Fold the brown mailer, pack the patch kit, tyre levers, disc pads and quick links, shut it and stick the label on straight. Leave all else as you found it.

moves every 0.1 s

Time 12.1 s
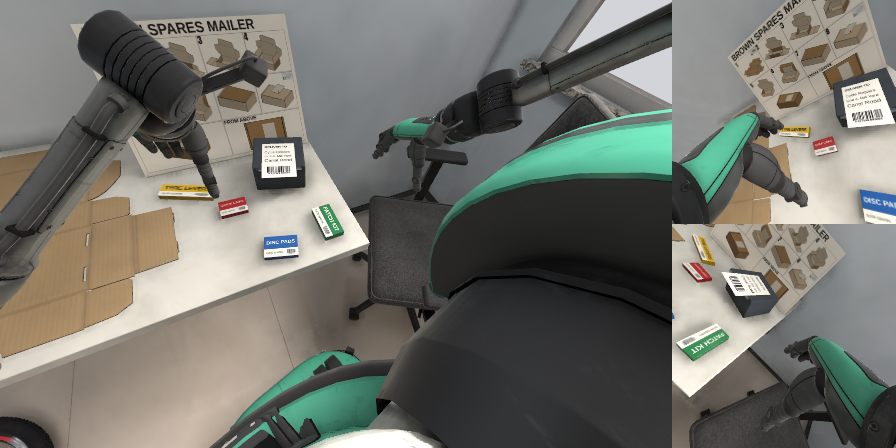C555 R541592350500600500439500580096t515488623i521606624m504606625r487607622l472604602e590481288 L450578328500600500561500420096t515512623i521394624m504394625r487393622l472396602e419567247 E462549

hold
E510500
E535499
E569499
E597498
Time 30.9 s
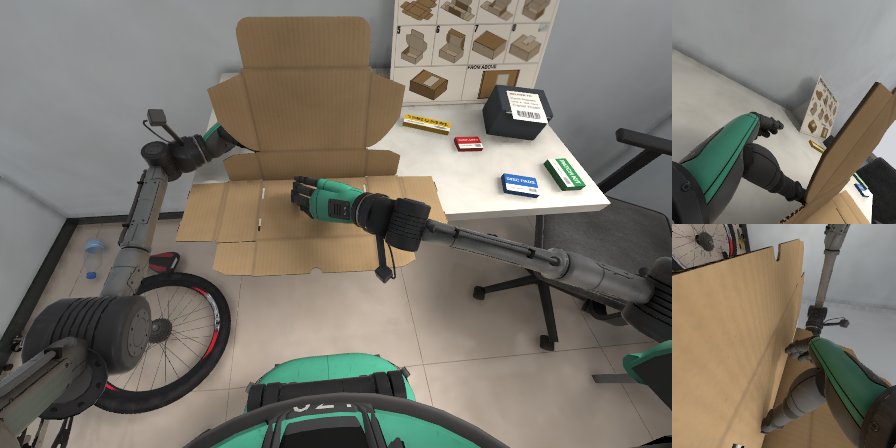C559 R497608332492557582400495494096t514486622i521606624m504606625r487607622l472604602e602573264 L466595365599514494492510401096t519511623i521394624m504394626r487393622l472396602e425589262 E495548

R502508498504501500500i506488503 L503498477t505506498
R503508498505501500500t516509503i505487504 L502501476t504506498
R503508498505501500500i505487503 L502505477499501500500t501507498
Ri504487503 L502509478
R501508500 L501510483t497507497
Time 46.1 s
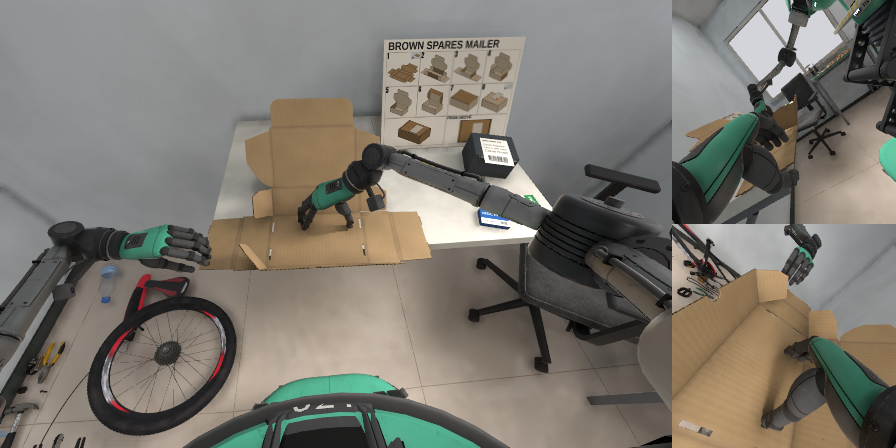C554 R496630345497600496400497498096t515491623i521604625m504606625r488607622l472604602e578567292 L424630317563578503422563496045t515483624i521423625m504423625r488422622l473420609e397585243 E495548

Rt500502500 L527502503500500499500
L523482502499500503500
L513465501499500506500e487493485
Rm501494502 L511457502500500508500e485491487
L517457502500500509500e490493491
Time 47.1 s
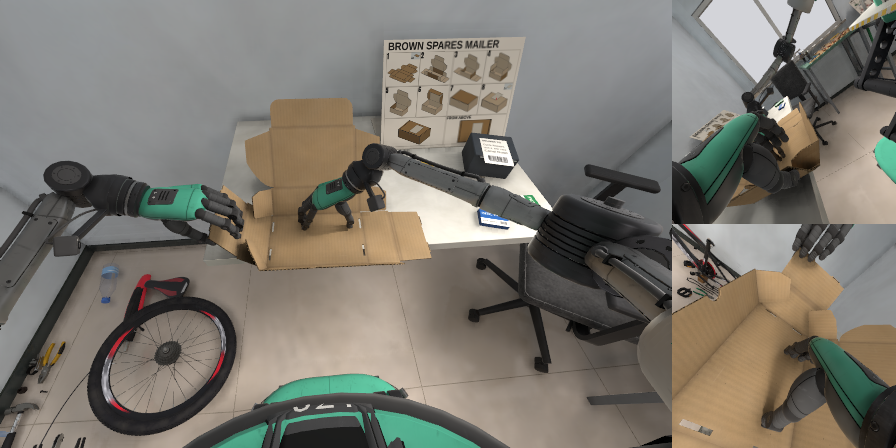C554 R496630345497600496400497498096t515491622i521604625m504606625r488607622l472604602e578567292 L448602319542591502409542496046t515484625i521423625m504423625r488422622l473420609e392582240 E495548

L543484503499500508500t500497500
L545490504499500506500
L545494504
L545499504501500499500t500497499
L542502503501500496500
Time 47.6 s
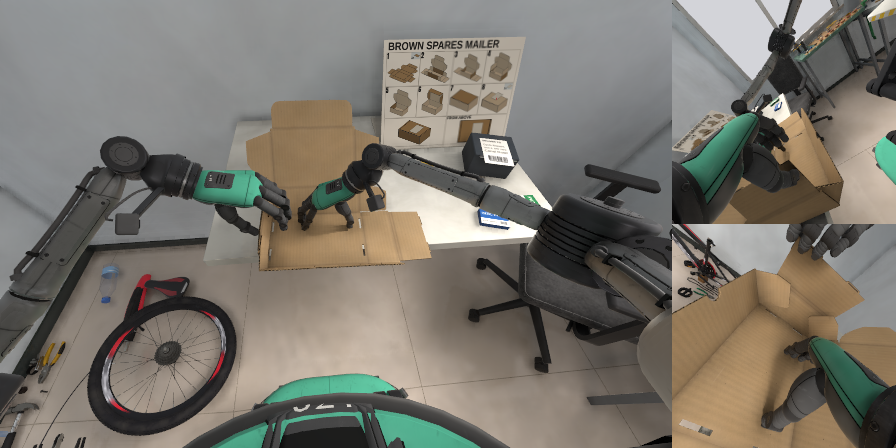C554 R496630345497600496400497498096t515491622i521604625m504606625r488607622l472604602e578567292 L471597320534594501406534496046t515483625i521423625m504423625r488422622l473420609e398584250 E495548

L510501501500499498500
L469497499500499502500t501497500
L443500497500500500500
L437508497500500495500
L439520498500500490500t500501500
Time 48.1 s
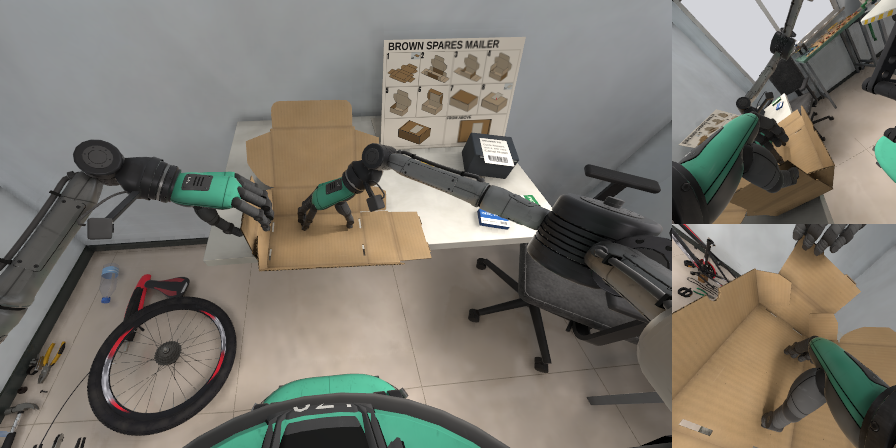C554 R496630345497600496400497498096t515491622i521604625m504606625r488607622l472604602e578567292 L458598319537593502407537495043t515481624i521423625m504423625r488422622l473420609e393582244 E495548

L443527497501501488500
Rt501501501 L450515497501501491500t500502500
L457495498500500496500
L473488500
Rm501495502 L489494500
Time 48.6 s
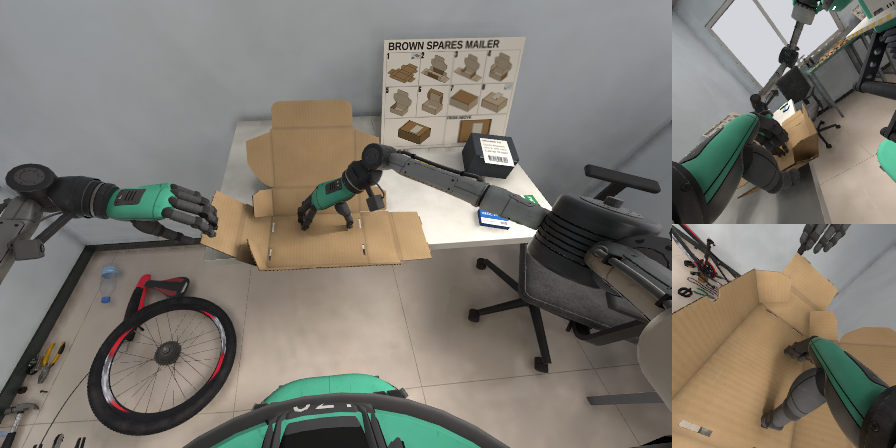C554 R496630345497600496400497498096t515491623i521604625m504606625r488607622l472604602e578567292 L435601318549587503413549496045t515483624i521423625m504423625r488422622l473420609e390580238 E495548

hold
hold
Rt501501500
L500500501500500499500
hold
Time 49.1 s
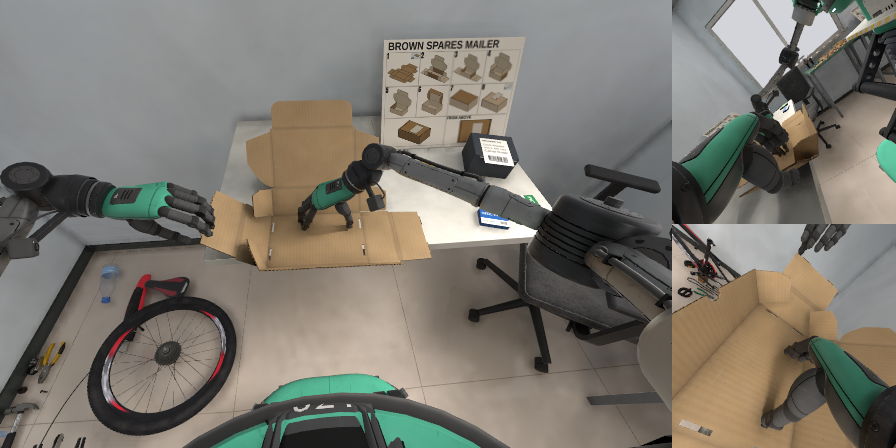C554 R496630345497600496400497498096t515491623i521604625m504606625r488607622l472604602e578567292 L434601318549587503413549496045t515483624i521423625m504423625r488422622l473420609e389580238 E495548

hold
hold
R502484492497515497500 L486500507487488494500t500502500i500499500m500499500r500499500l500499500
R503461485496531497500 L473499513474475487500t500507500i500493500m500494500r500494500l500494500
R502451482498538499500t500498500m500500499 L465498516467468483500t500512500i500488500m500488500r500488500l500489499e495496493
R503461477497539499500t499497500m499504498 L465499516466467483500t500516500i500484500m500484500r500484500l500487497
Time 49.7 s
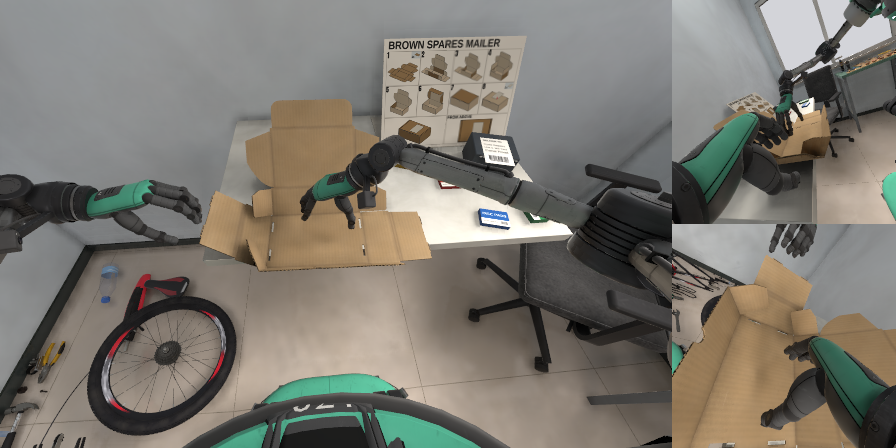C554 R497618339498600494406500533096t516491623i521604625m505602627r488607622l472604602e590561288 L426600322562578493428554456058t515489624i521416626m504416625r488416622l472413609e389579236 E495548

R505475471496541500500t499497500e522508480 L469502520466467483500t500517500i500486500m500483500r500483500l500487496
R507486467497544500500e514524475 L475506525468469484500t500517499i500487500m500483500r500483500l500487494
R509493465497546499500m500501500 L483511533470471485500t500512498i500492499l500491495
R509495465497546499500m500501500 L489515540472472486500i500493499
R507501468497543500500 L494520548471471485500
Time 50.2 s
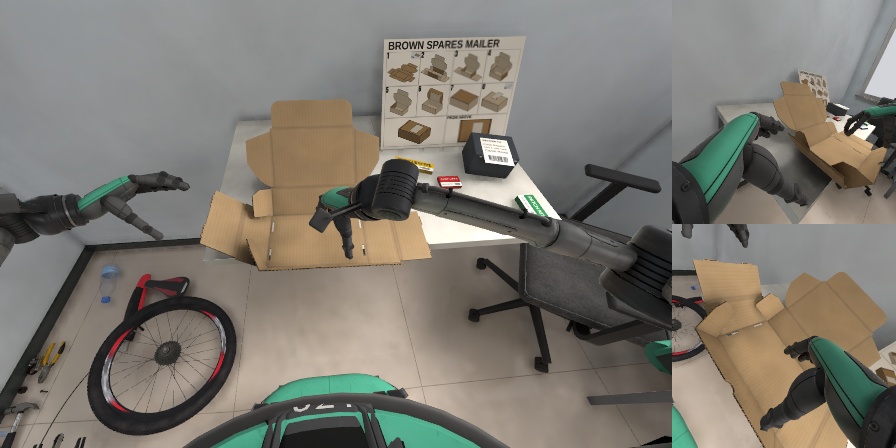C554 R500609323492599493457503590096t515488623i521604625m504606625r488607622l472604602e596569279 L415603337585553495479525405096t515512623i521397625m504394626r487394622l472396602e389579237 E495548

R505508473498537500500 L497523554470470485500
R502522483498525499500 L501524553471471486500
R500534492498513498500 L506522548474475487500
R498539499e494511494 L521519533481486489500
R498538501e496508495 L536514518490497491500
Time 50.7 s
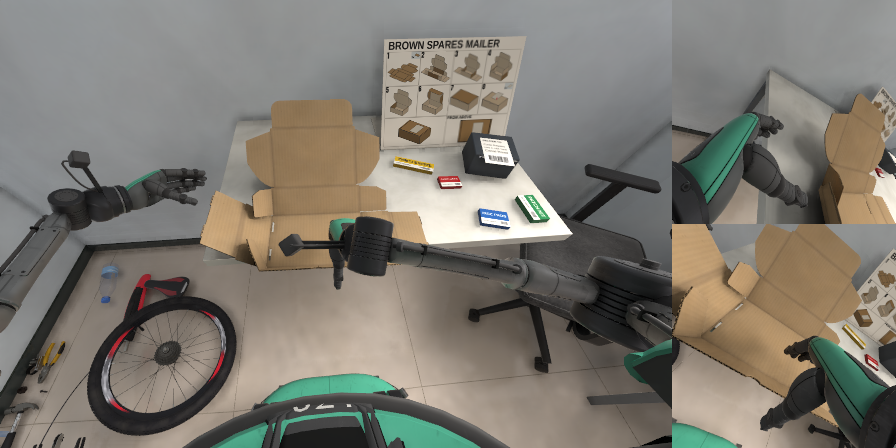C554 R500621315490599495495505600096t515488623i521604625m504606625r488607622l472604602e591578275 L419614362594532513521477405096t515513623i521394624m504394626r487393622l472396602e395580250 E495548

R499531502500500500500e498506495 L540508507495503494500
R500522501 L537502504496504497500
R500511501 L534499503496504499500
L533499503496505499500e504499508
L531499504497505499500e503498509
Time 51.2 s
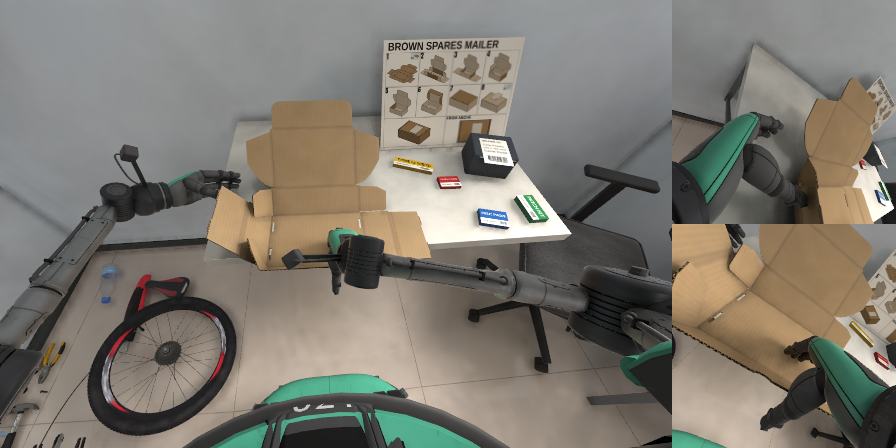C553 R500629317490599497495502600096t515488623i521604625m504605624r488607622l472604602e590580274 L438615364596526504512468406096t515513623i521394624m504394626r488393622l472396602e400582256 E495548

Rm500502502 L530498505497504500500e505499509
L530496504498504500500e506500508
Rm501503502 L528496503498504500500t500499501
Rm501504501 L518498502
Rm501504501
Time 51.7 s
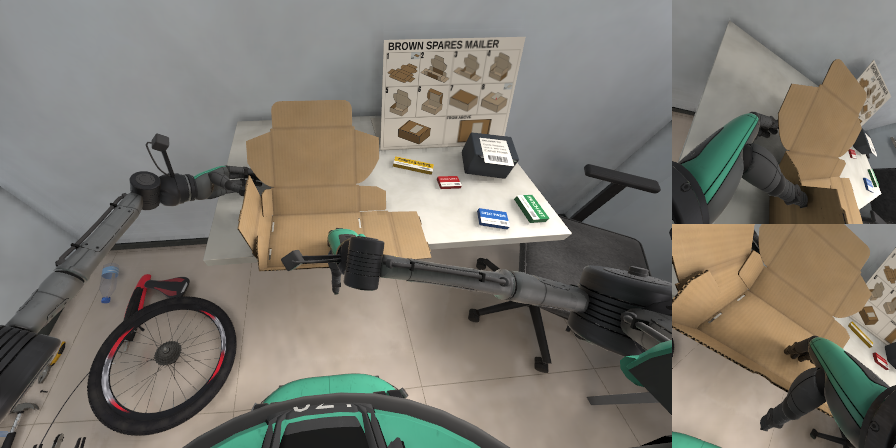C554 R500629317490599498495501600096t515488623i521604625m504605625r488607622l472604602e590580274 L452613365597526496506464407096t515513623i521394624m504394626r488393622l472396602e402582260 E495548

L501501501t501499500
hold
Rm501505501
hold
Rm501505501
Lt501498500
Rm501506500
R500509501t500509502i500496501m501498500r500496500l500497502 L501500499501501500500t500491503i500509502m500504500r500504500l500506504
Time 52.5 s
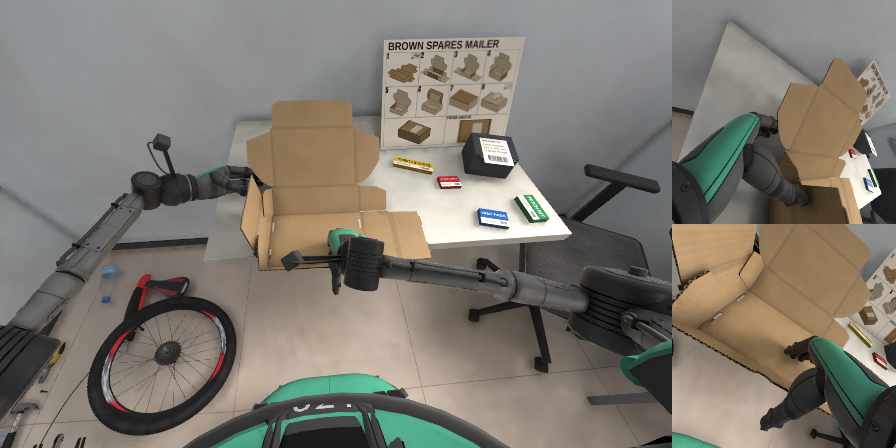C554 R500629317490599498495501600096t515488623i521604625m504605626r488607622l472604602e590580274 L452613365597526496506464407096t515511622i521394624m504394626r488393622l472396602e402582260 E495548

R500509505t500515502i500490501m500492500r500490500l500493504 L502497493503501500500t500492502r500505500
R501508507t500515501i500490500m500488500r500488500l500491504 L503496487505502500500i500503501m500504500l500502501
R501508508t499500500i500493499m500486501r500488500l500491504 L503495485507502500500m500504500r500504500l500501501
R501508508t500494500i500493499m500486501r500488500l500492503 L504494485507502500500m500504500r500504500l500501501
R501508507i500490500m500487501r500488500l500491502 L504494485507502500500m500499500r500505500l500502501
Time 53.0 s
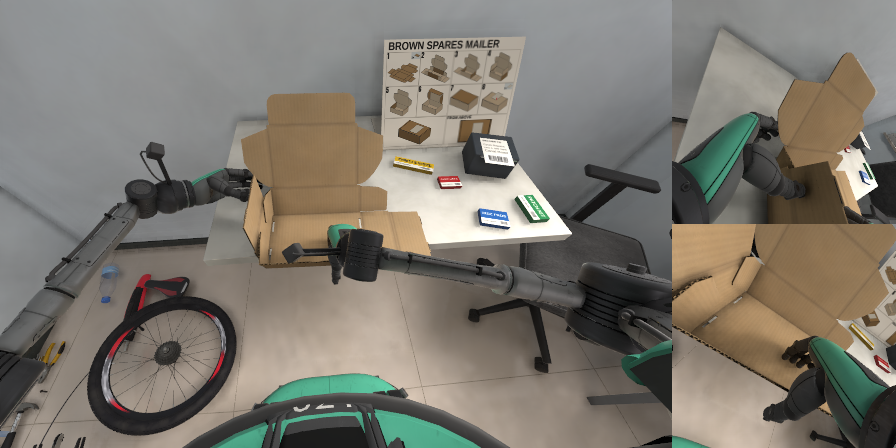C554 R500629320490599498495502600080t515496625i521590626m504592624r488589622l472592608e590580275 L454611358596526496503473404088t515503625i521399625m504401626r488401622l472401605e400584253 E495548

R501508507t500503500i500501500m500500501r500498500l500497501 L504494484507502500500t500495501i500504501m500499500
R501508506t500510501i500503500m500502501 L505495484506501499500t500491501i500506501m500501500
R501508505t500513501i500501500m500503502 L504496484505501499500t500489501i500507501
R502508504t500511501i500498500 L504498483504500500500
Rt500511500i500495500m500501502r500501500l500499500 L504500485503499500500t500495500i500504500m500503500r500503500l500502501
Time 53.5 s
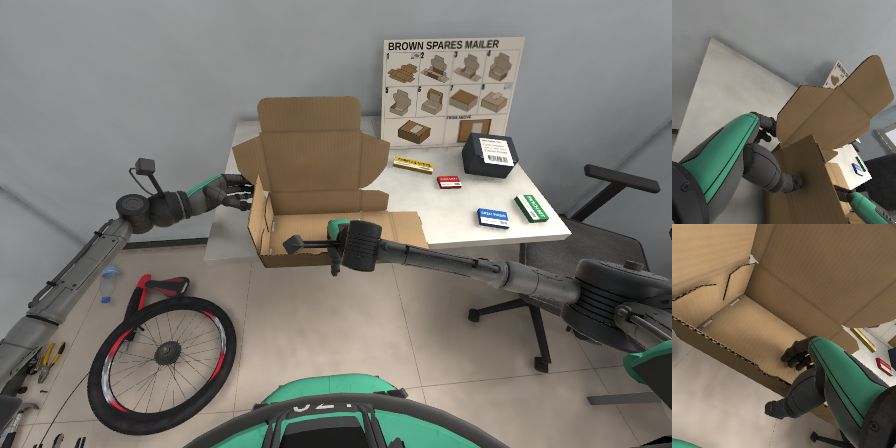C554 R500630323490599497495503600063t515506625i521586626m504583623r488586622l472589609e589579276 L455608349596526497502484401074t515492626i520405626m504401626r488404622l472403606e397585244 E495548

Rt500509500i500495500m500501502r500496500l500495500 L506501488502498500500t500500499i500502500
Rt500507499i500494500m500501502r500495500l500494500 L508501492502497500500t500503499r500503500l500503501
Rt500507499i500493500m500499502r500493500l500493500 L512502496501497499500i500502500m500502500r500504500l500503501
Rt500507498i500491499m500497501r500492500l500493500 L514504499501497499500l500503501
Rt500506499i500490499m500496501r500492500l500493500 L515505500500498500500m500502500r500503500
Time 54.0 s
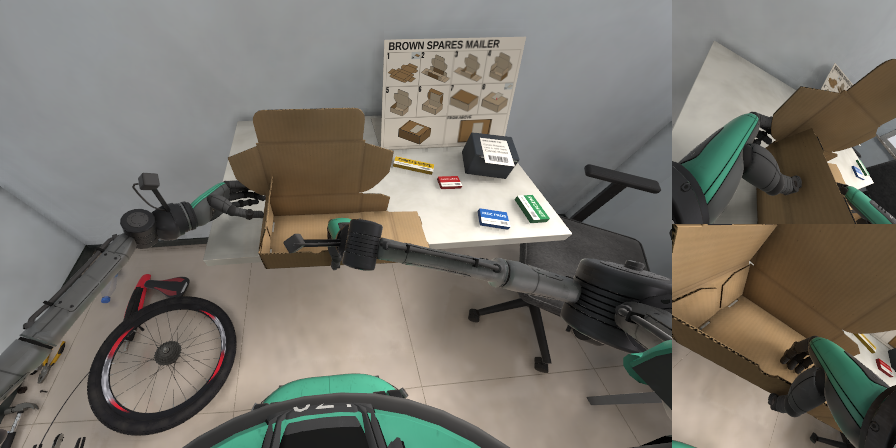C554 R500630324490599497495502600048t515517624i521580625m504579623r488578622l472580609e589579276 L459609345597526503507487401073t514493625i521406626m504404625r488409622l473408608e397587237 E495548

Rt500504499r500494500l500494500 L515507500500499500500t501502500
Rt500502500i500499500 L515510500
Rt500501500i500502500m501498502 L515513500499500497500
Rt501500500 L514516500499500494500t499502500
R499507499t501499500m501501502 L513519499499501492500
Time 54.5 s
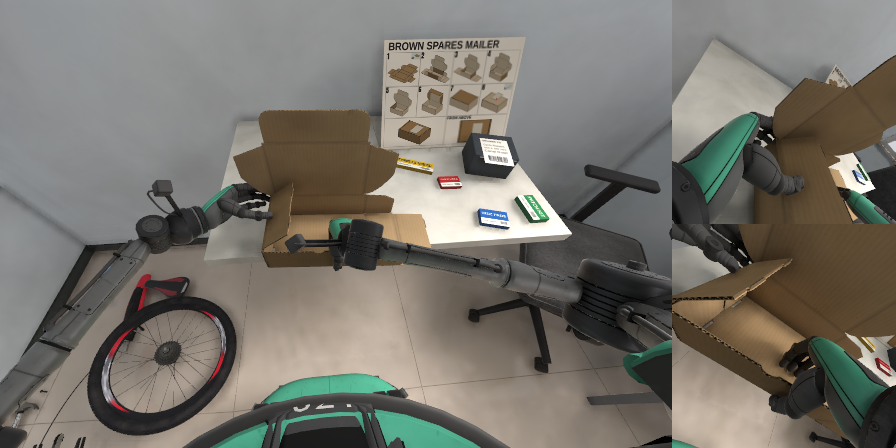C554 R500630324490599497495502600045t514515624i521574625m503575623r488572621l472574609e589579276 L463612346597522506509488401074t519494625i521407626m504405625r489409621l473409608e401590238 E495548

Ri500502501 L511520499499501492500i500500499
L508517498499501494500r499501501
Rt501500500 L505511498t495507500i500497500m500499500r499498500l500493497
hold
Ri500503500 L502505499t494499500i500502501m500502500r499501500l500503501
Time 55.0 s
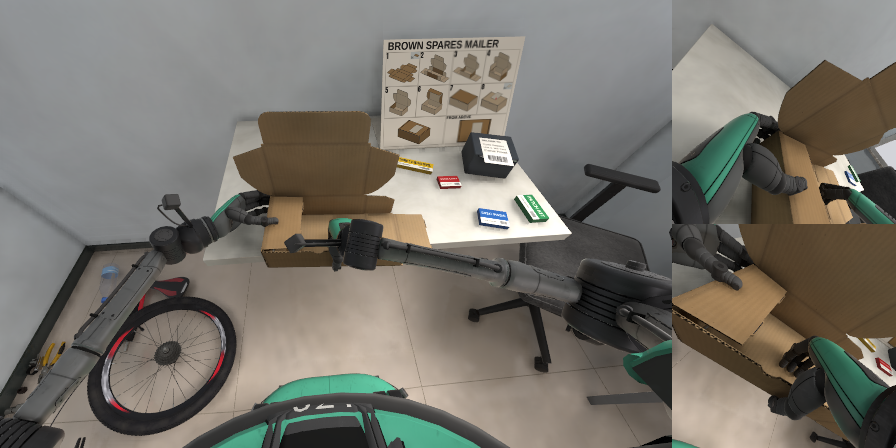C554 R500630324490599497495503600046t515513624i521574625m504574623r488572621l472574609e589579276 L465616346599514505507487401079t521498625i521404626m504404625r488402621l473404606e407594238 E495548

Lt494503499i500499500m500499500r499500500l500499500
Lt494498499i500503500m500502500r500501501l500506502
R501503495497501498500t500499500i500504500m500505502r500503501l500503501
R502497489497502494500t500495501i500509501m500510503r500509501l500509501
R502489486498502493500t500492501i500512501m500512502r500514500l500515499 Lr499500500
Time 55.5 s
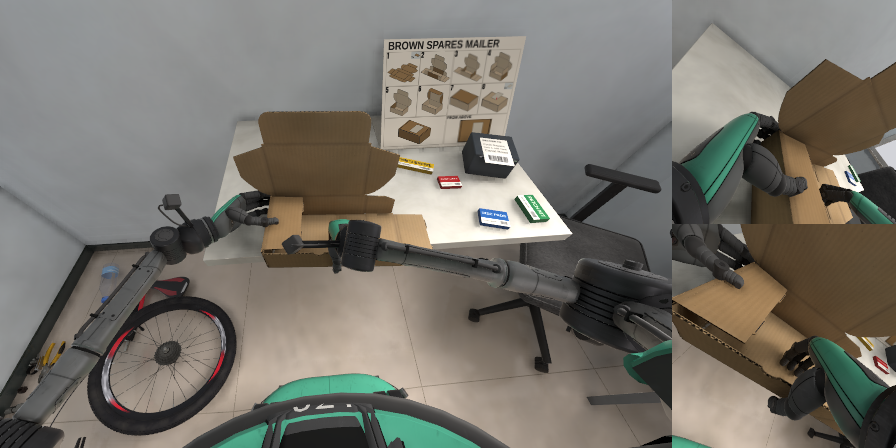C554 R501629321493600496497504600054t515511624i521579625m504580625r488576622l472579610e588580276 L465616346599514505507486401076t522497624i521407626m504405625r488402622l473409608e407594237 E495548

R500480488499502493500t500493500i500510500m500509500r500514499l501510499 Lr500499500
R494467491e488494514
R488456494
R477457496499500499500l500501500
R467466496l500502500
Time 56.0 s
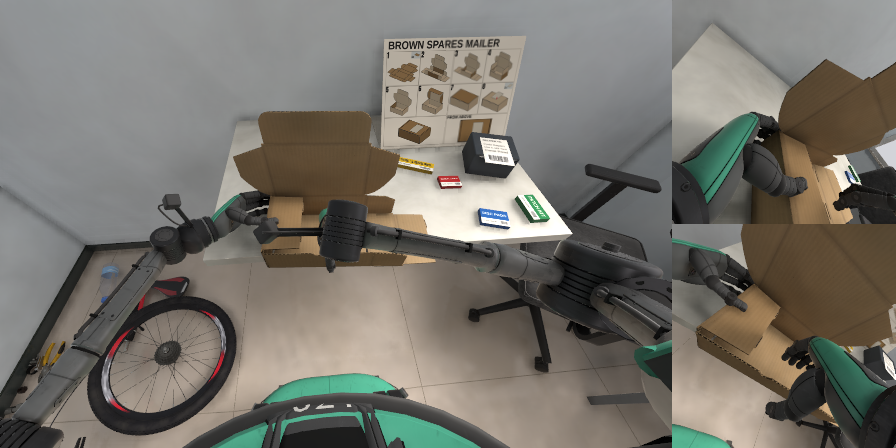C554 R496612317499600495499505600070t515505624i521589625m504589625r488589621l473589609e580578283 L465616346599514505507486401076t522497624i521407626m504405625r488401622l473409608e406594237 E495548

R457480495l499502499
R450492495
R452501496e452500509
R459505497e462498505
R474510498
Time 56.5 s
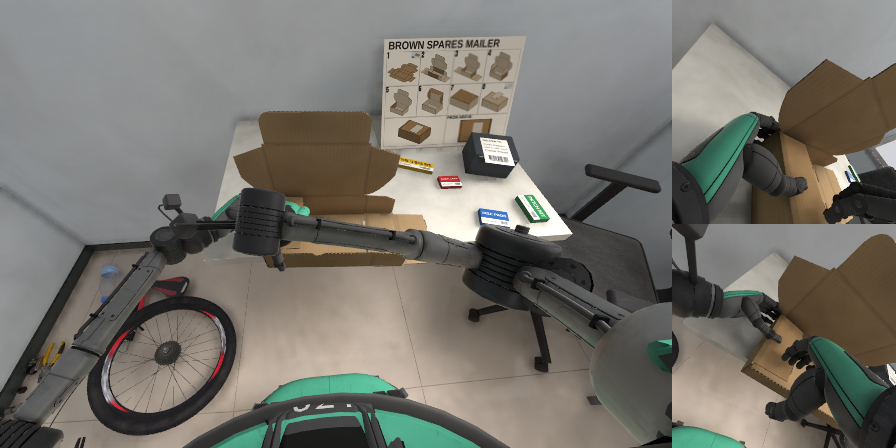C554 R473608315501600494499506600070t515504624i521589625m504589625r488589621l473588610e557578289 L465616346599514505507486401076t522497624i521407626m505405625r488401622l473409608e407594237 E495548

R489517499
R498515500 L495496502499502504500e488492505
L488486506498503510500
R500504500500500500500 L474482508501503512500
L462485505506503510500t499506500i500498500m499500500r500503500l500496499
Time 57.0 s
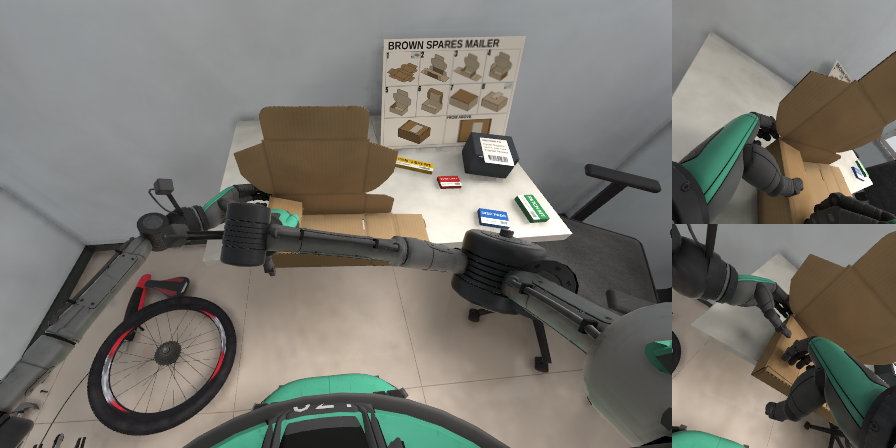C554 R469612315500600495499505600070t515504624i520589625m504589625r488589621l473588610e554579288 L460612347597525502505486401074t516496624i521407626m504406625r488401622l473410608e399588240 E495548

L455490503509504508500t499507500i500496500m500498500r500501500l500494498
Ri502501500 L453491502510504507500
Ri502501501 L466493502508503504500m500498500l500496498
L485497501t500501500l500498499
Ll500499500
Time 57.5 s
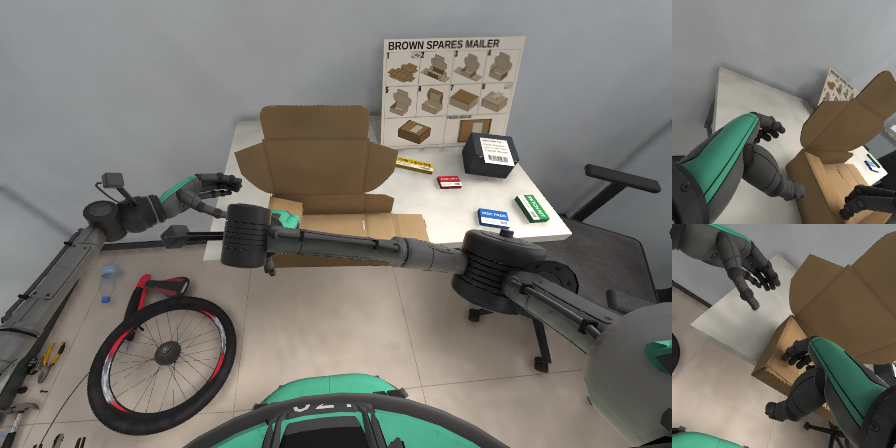C554 R470612315500600496499504600070t515504624i520589626m504589625r488589621l473588610e554579288 L442609348594534501501500400085t515503624i521403626m504403625r488403622l473403606e396585240 E495548

Ll500501501
Lt500498500m500501500l500497499
L501500498512506502500t500493500i500505500m500506500r500506500l500501500
L504499494528514505500t500487500i500511500m500512500r500511500l500506502
L507498492537519507500t500488500i500510500m500512500r500511500l500511503
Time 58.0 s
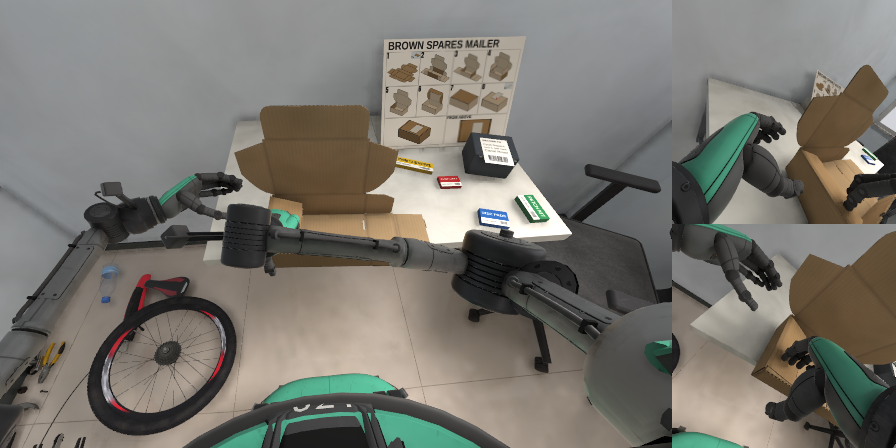C554 R470612315500600496499504600070t515504624i521589626m504589625r488589621l473588610e554580288 L442609347593537499491519402072t515496624i521409626m504410625r488409622l473407608e400588242 E495548

L507498492540521507500t500488500i500510500m500512500r500511500l499512501e518505523
Ri502502499 L507498491542523507500t500496500i500510500m500505500r500510500l499509500
L507498490545524508500t500497500i500504500m500505500r500505500
L508498489545524509500t500497500i500504500m500503500r500503500
L510499489543523509500t500501500i500501500m500501500
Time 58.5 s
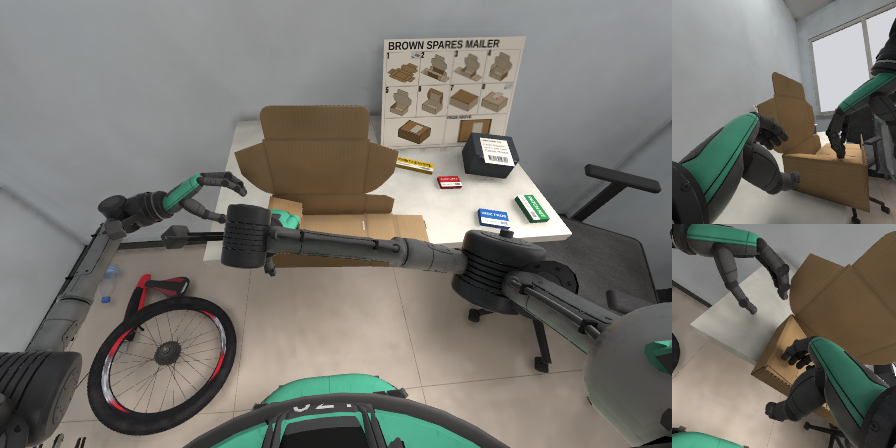C554 R470612315500600496499504600070t515504624i522589625m504589625r488589621l473588610e554580288 L446608342586551497453575453049t515486624i521421626m504422626r488421622l473421609e408588255 E495548

L512501492535520509500t501491499i500507499m500503499
L514502495525515509500t500498500i500501500m500501500
Ri501501501 L518505498515510509500
L523508500507505510500i500498500
Ri500501501 L525511501502501511500
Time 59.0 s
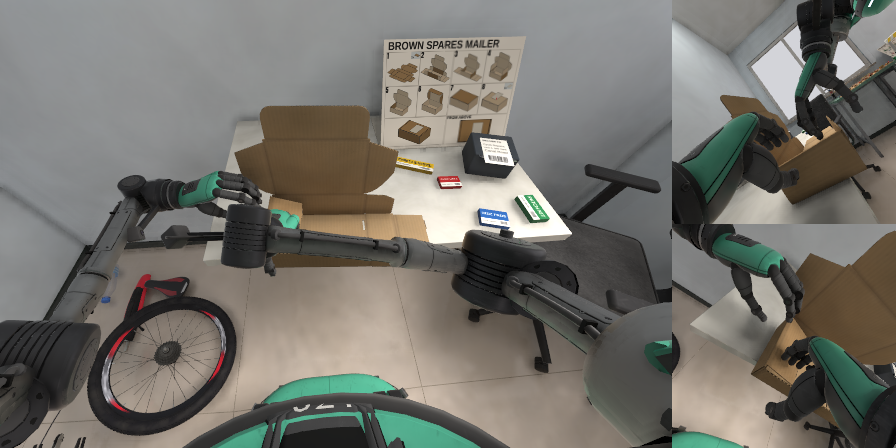C554 R470612315500600496499504600070t515504624i522589625m504589625r488589621l473588610e554580288 L454610339576565501435576499044t515483624i521423626m504423625r488422622l473421609e412586262 E495548

L525512502500500512500e500502496
L522514502499500513500
L519514502499500513500
R499501501501500500500 L513510501500499509500
R498497501504500500500i501501499 L505504500500499504500
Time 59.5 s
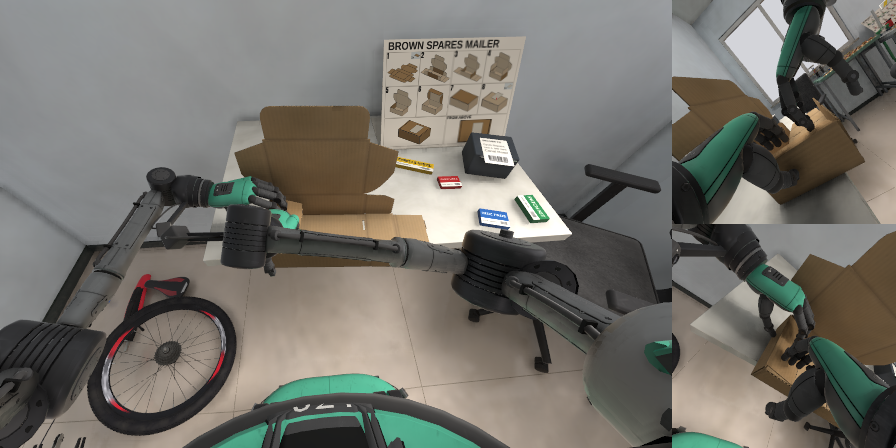C554 R469612315500600497499503600070t515504624i521589626m504589625r488589621l473588610e554580288 L465617340561579501421561499045t515483624i521423625m504423625r488422622l473421609e412587261 E495548

R495494502507500500500 L502502500499499506500
R493494502508499500500 L504504501499499512500
R492494502509500500500i499500500 L506505501499498517500
R492494503509500500500 L506506500499498518500
R494495502506500500500 L506506500498498518500
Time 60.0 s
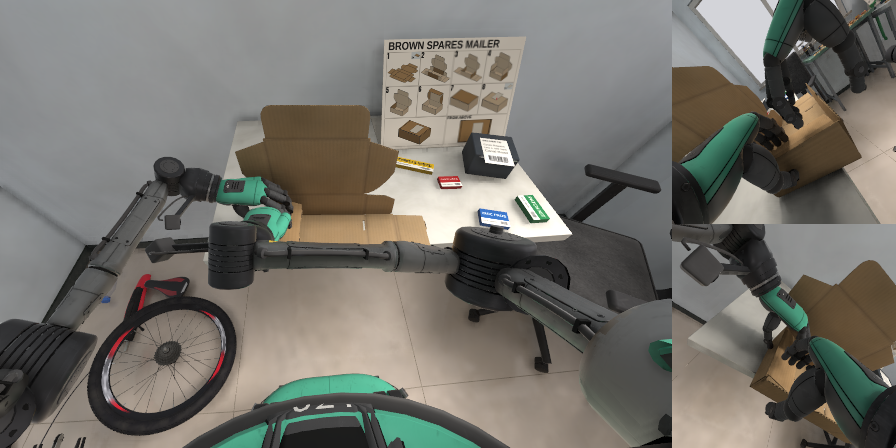C554 R466609317500599512499488599070t515504624i521590625m504589625r488589621l473588610e551578289 L466620340542591501409542496046t515483624i521423625m504422625r488422622l473421609e410586261 E495548

Ri500499500 L505507501498498517500m500502500
L505508501499497517500t501499500
L504509500499497516500
L503506500499498512500
hold
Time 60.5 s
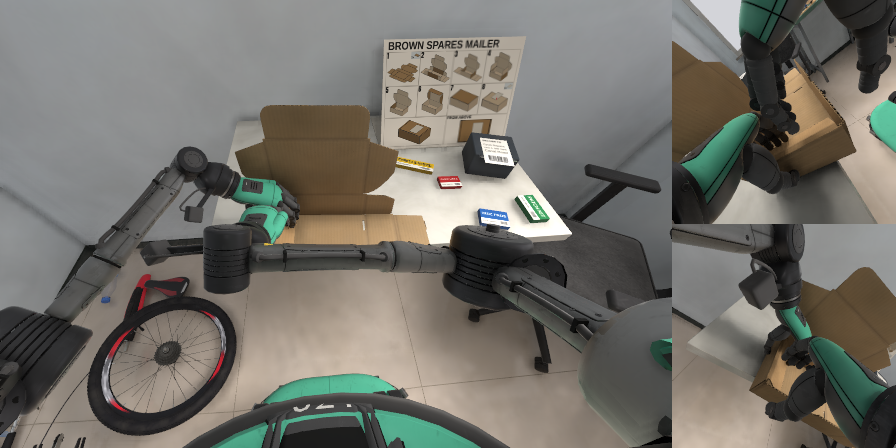C554 R465609317500599514499486599070t515504624i521589625m504589625r488589621l473588610e550578289 L467623340515599500401515492046t515484624i521423625m504423625r488422622l473421609e409583263 E495548

hold
Rr500501500 L498501499500503502500i500501500r500501500
R500500499t500495500i500505500m500505500r500506500l500507498 L497502498500506505500i500507500m500501500r500507500l500506500
R500500498 L496502498500508507500t499500500i500512500r500512500l500511500
R500500497l499507498 L495503498500507507500t500492499i500503499m500502499r500504500l500504500
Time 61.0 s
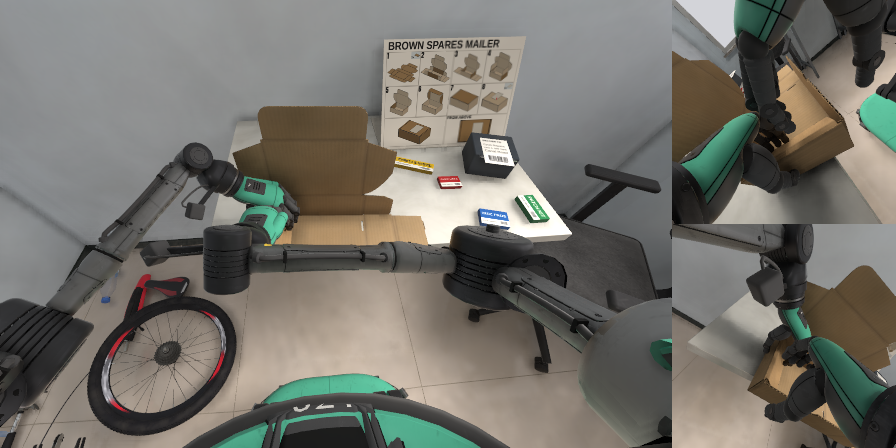C554 R465609317500599513499487599077t515501624i521593625m504593625r488594621l473592608e550578289 L466624340508600500400508499043t516484624i521428626m504423625r488429622l473427610e409582265 E495548

Rr500501500 L494503498500507506500t500490499i500498500
R500500498 L495503497500507506500t500489499i500498500m500503500r500499500l500499500
L497502498t500493499i500504499m500503500r500503499
Lt500494499i500508499m500504500l500502500
Lt500493499i500509499r500504499l500503500
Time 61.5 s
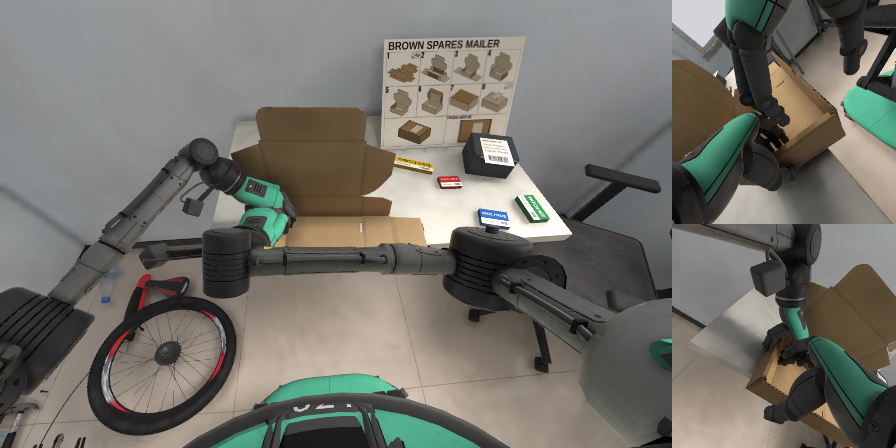C554 R465609316500599513499487599080t515499624i521594625m504594625r488595621l472596607e550578289 L463625339500600500400500507034t516476624i521427625m504427625r488431621l473428610e409580267 E495548

Lt500493499i500508499m500503500r500501500
Lt500490498i500508498m500503499r500501500l500502500
Lt500489498i500508499m500504500l500502500
Lt500489497i500508498m500504499r500501500l500502500
Lt501490498i500509498m500503500r500501500l500503500
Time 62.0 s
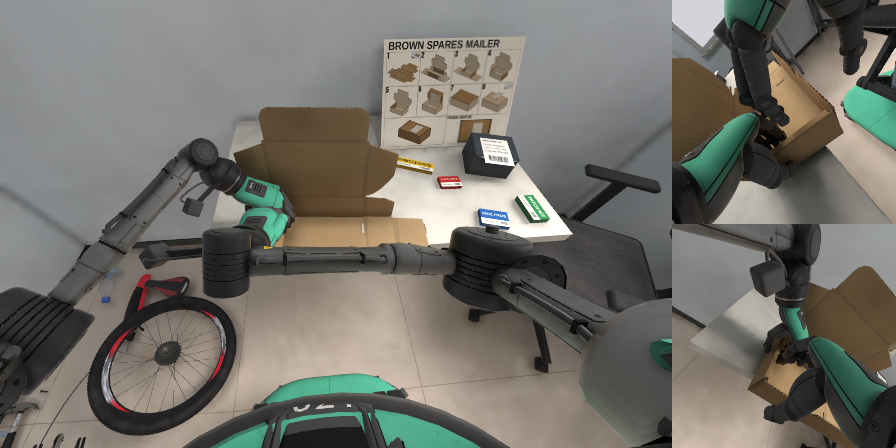C554 R465609316500599513499487599080t515499624i521594625m504594625r488595621l472596607e550578289 L463625339500600500400500507022t515469623i521433625m504432624r488433621l473432610e409580267 E495548

L501499499t501490498i500510498m500504500r500501500l500503500
L501498499t501489497i500510497m500504499r500501500
L501499499t501487496i499511497m500505499r500502500l500502500
Lt501485496i499512497l500502500
Lt501484495m500505498r500502500
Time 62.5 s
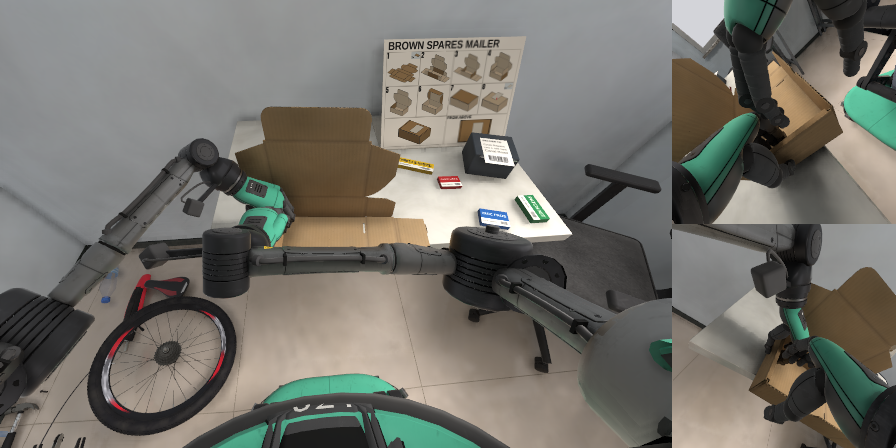C554 R465609316500599513499487599080t515499624i521594625m504594625r488595621l472596607e550578289 L464625339500600500400500507019t515468623i521435625m504435625r488435621l473436610e409580267 E495548

L500499500t502482494i500513496m500506498r500502500l500501500
Lt502481494i500515496l500502500
Lt502480493i500515495m501507498r500503499
Lt502478493i499516495
Lt502477491i499517494m500508497
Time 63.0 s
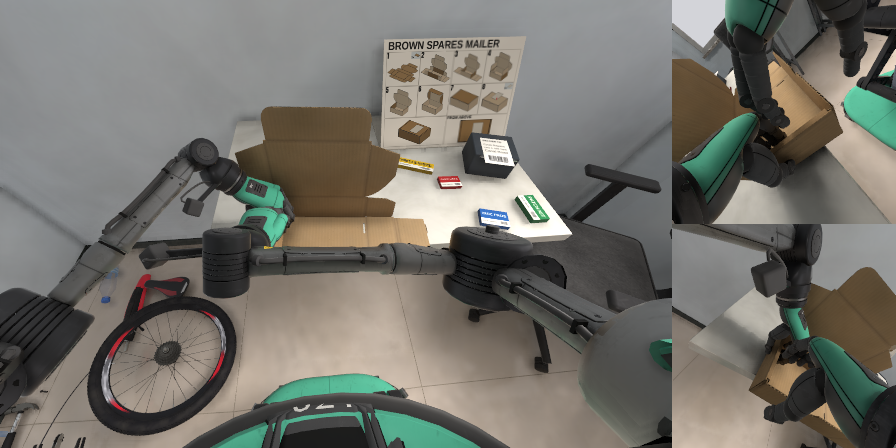C554 R465609316500599513499487599080t515499624i521594625m504594625r488595621l472596607e550578289 L464625339500600500400500507018t515468623i521435625m504436625r488437621l473438610e409580267 E495548

L500500500t502476491m500508497
R499499501501498500500 L499500501501498500500t503475490i500518494m500508497l500501500
L499500503501496500500
R499499501500498500500 L499500503500495500500t503475490i499518494m500508497r500502500
R499499501500498500500 L499499502500496500500t503475489m500509497l500501500
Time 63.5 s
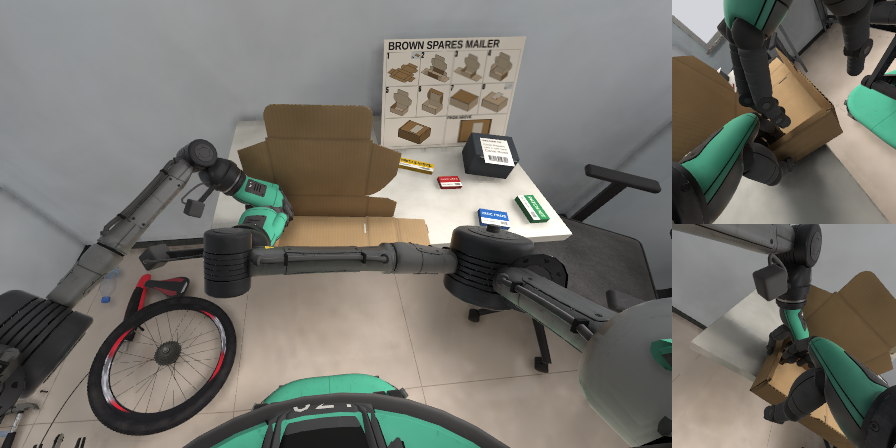C554 R465609316500599514497486599080t515499624i521594625m504594625r488595621l472596607e551578289 L463625340500600500400500503009t515464622i521440624m504439624r488438621l473439610e409581267 E495548

R499499501 Lt504475489i499517493r500503499l500502500
Lt504477490i499517493m501509497
Lt504476489i499518493l500503499
Lt505474487i499519492m501510496r500502500
Lt505472486i499520491
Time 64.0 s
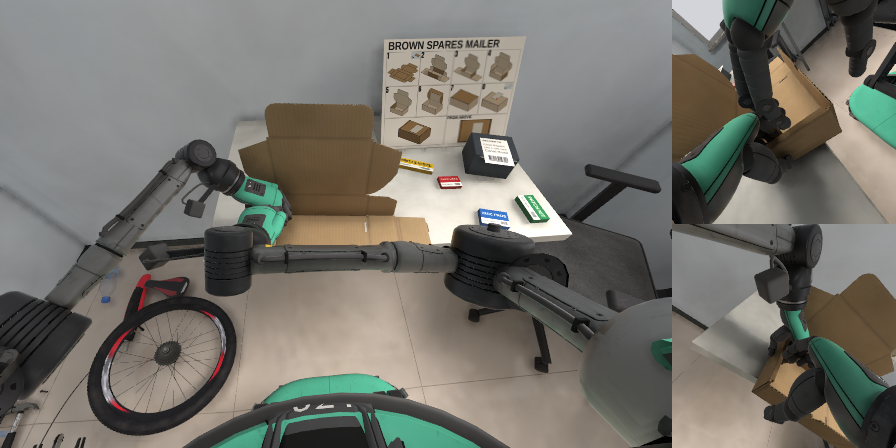C554 R465608317500599514495486599080t515499624i521594625m504594625r488595621l472596607e551578289 L463625340500600500400500501004t516461622i522442624m504442624r488440620l473441609e409581266 E495548

hold
Lt503469484i495520490m500510495r500502500
hold
Lt503468483i494521490r500503499
hold
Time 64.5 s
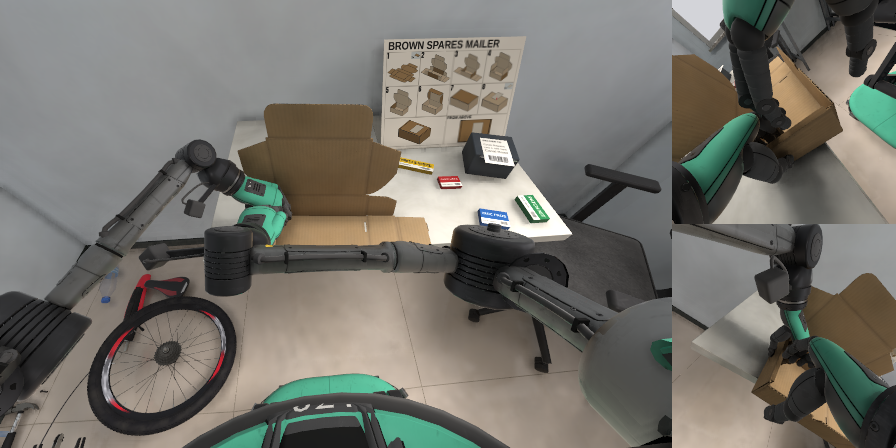C554 R465608317500599514496486599080t515499624i521594625m504594625r488595621l472596607e551578289 L463625340500600500400500501003t516461622i523443624m504442624r487441621l473442609e409581266 E495548

hold
R500507498500503500500
R500515497500506500500
R500517498500505500500e497504496
R500514499e500502498
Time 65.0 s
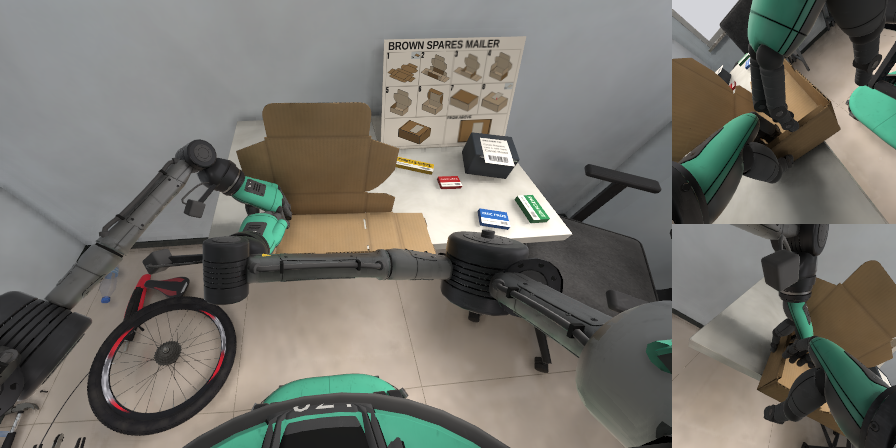C554 R464613316500599514501486599080t515499624i521594625m504594625r488595621l472596607e549580288 L463625340500600500400500501003t516460622i521442625m504442624r487442620l473442609e409581266 E495548

R501513500e501502498
R502516499 L500498500
R502516500i501498501
Ri501496501 Lt505470484m501511495r501503499l500501500
Ri501494502
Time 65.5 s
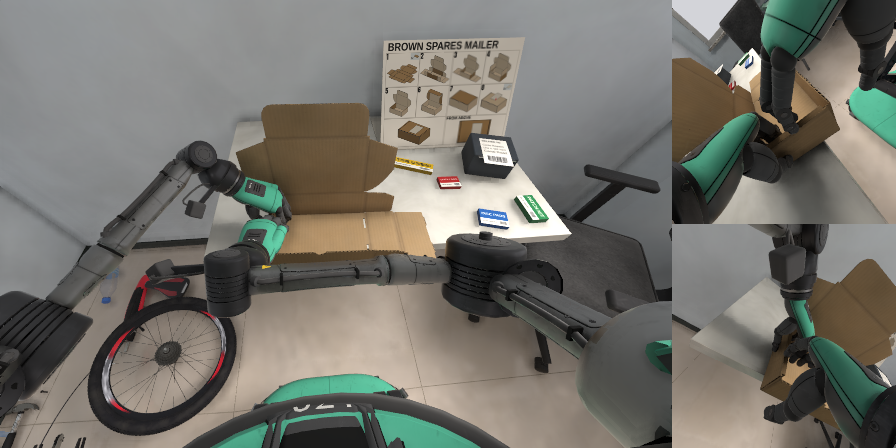C553 R464615316499598519501481598082t515499624i520599624m504594625r488595621l472596607e549580288 L463626340500600501400500501003t515460622i521442625m504442624r488442620l473442609e409581267 E495548

Ri502493502
Ri502492502 Lt504476489i499517493m500508496r500502499
Ri502491502 Lt501492497i500506498m500503499r500501500
Ri502490502 Lt500501500i500499500m500499500r500499500l500499500
Lt500501500i500499500m500499500r500498500l500498500
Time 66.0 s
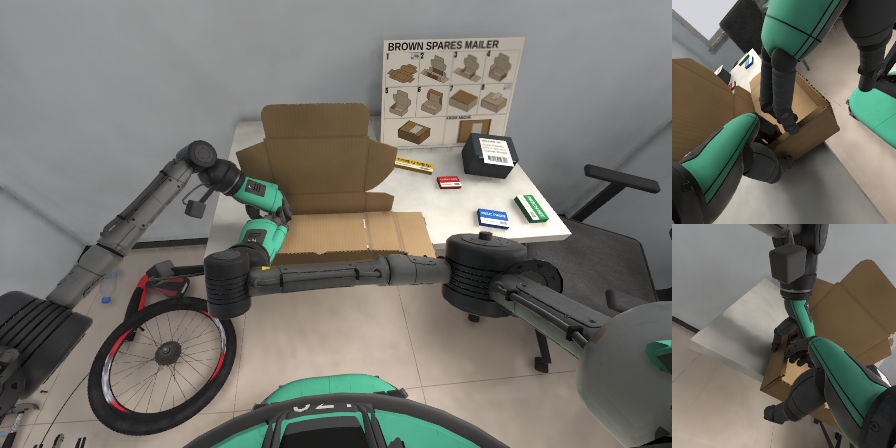C553 R464615316499598520502480598082t515499624i520598625m504594625r488595621l472596607e549580288 L463625340500600501400500501006t515462623i521441625m504441625r488442621l473443609e409581267 E495548

Ri502489502 Lt500501500i500498500m500498500r500498500l500497500
Lt500501500i500498500m500498500r500497500l500497500
Ri502488502 Lt500506500i500494500m500494500r500494500l500493500
Ri502487502 Lt501514500i500489500m500489500r500489501l499487500
Ri502486502 Lt500518501i500484500m500484501r500485501l500484501
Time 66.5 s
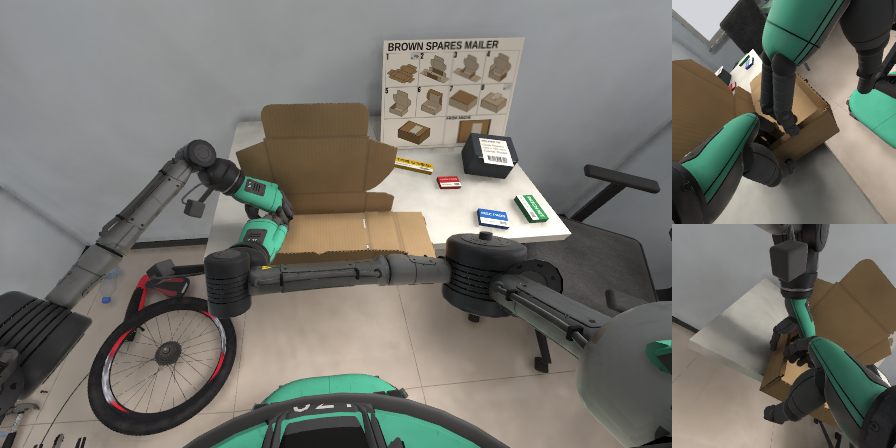C553 R464615316499598520502480598082t515499624i521598625m504594625r488595621l472596607e549580288 L463625340500600501400500501021t515470623i521433625m504434625r488434621l472433609e408581267 E495548

Lt500516501i500487500m500487501r500487501l500485500
Ri501485502 Lr500492500
Ri501484502
hold
Ri501484502 Lr500499500
Ri501483502
hold
